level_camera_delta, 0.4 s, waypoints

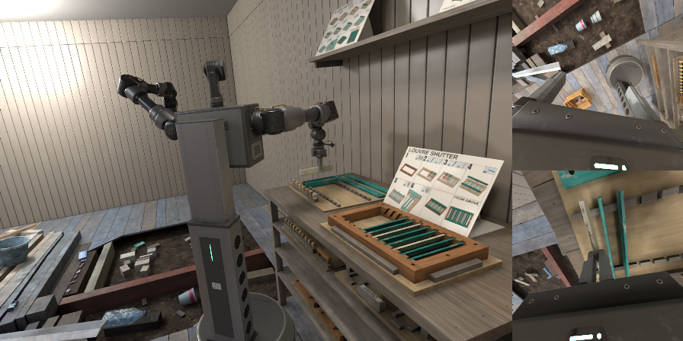R 353 449 1758, 0 100 1, 25 1 -97, 7. L -529 163 1819, 0 100 0, 92 0 -38, 110. Base. Camera 560, -3 24 97, 99 11 0

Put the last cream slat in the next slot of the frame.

R523497354509499503493 L501499499500500500500 B500500500
